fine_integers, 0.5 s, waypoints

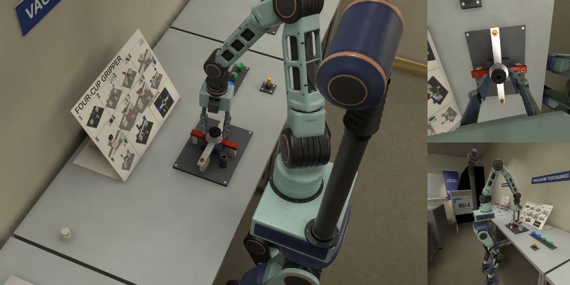R 340 -175 106, 0 -1 -100, -99 -17 0, 52. Base. Camera -70 937 1424, 23 -61 -76, -92 -39 4
34027,-17547,10564,23935,-20235,41,5198,0,0,0

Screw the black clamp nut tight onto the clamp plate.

33985,-17529,10511,23686,-20569,27,1199,-21,10,3
